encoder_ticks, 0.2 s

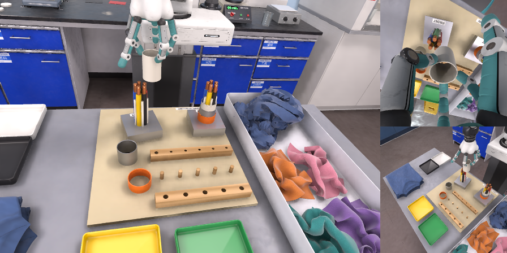R joints 18 -7 136 1 51 -78, 380 -99 284, 0 1 -100, 50 86 1, 46, tips 0 -30 146, 91 -30 145, 18 25 146, -19 26 146, -95 -31 143. Torso joints 756. Camera 995 -156 548, -74 23 -63, 21 97 11
2251,1968,3594,2058,2630,1160,46,0,-30,146,91,-30,145,18,25,146,-19,26,146,-95,-31,143,756

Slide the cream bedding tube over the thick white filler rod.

2282,1970,3595,2052,2622,1116,31,0,-22,143,91,-30,145,14,19,143,-15,21,144,-99,-33,140,756
